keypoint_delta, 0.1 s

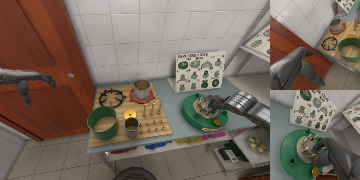R 435 502 343, 4 100 2, 48 -4 88, 15, tips 15 32 124, 23 62 125, 6 62 125, -10 40 66, -22 39 59. L -385 319 295, 0 100 1, -34 1 -94, 96, tips 15 12 123, 21 -106 124, 4 -106 125, -13 -107 122, -28 -104 102. Base. Head 5 45. Camera 632, 0 71 71, 100 0 0

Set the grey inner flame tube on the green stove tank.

R499490500498499496502499504t500500500i501500500m500499500r500500500l500500500 L500500500t500500500i500500500 B500500500
